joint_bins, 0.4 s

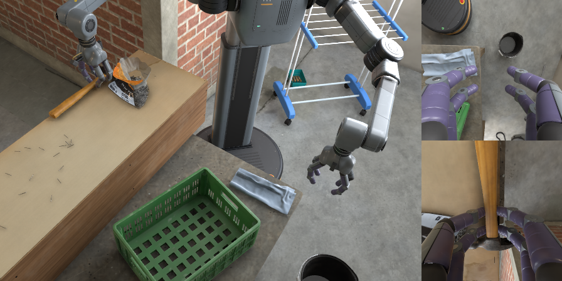R joints 90 147 -96 104 -89 87 -87, 128 -697 265, 0 6 -100, -72 -69 -4, 14, tips 22 -18 173, 22 16 174, -22 19 175, -22 -18 174. L joints 72 23 -74 61 -108 90 81, 712 63 200, 0 0 -100, 70 71 0, 59, tips 22 40 176, 22 -39 176, -22 -39 176, -22 39 176. Torso joints 761. Camera 1405 -593 1354, -62 19 -76, 22 97 7

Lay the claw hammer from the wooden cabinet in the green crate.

125 126 135 127 132 133 128 0 128 128 128 128 128 128 128 128 128 128 128 128 128 129 128 129 128 128 128 101 128 128 128 128 128 128 128 128 128 128 128 128 128
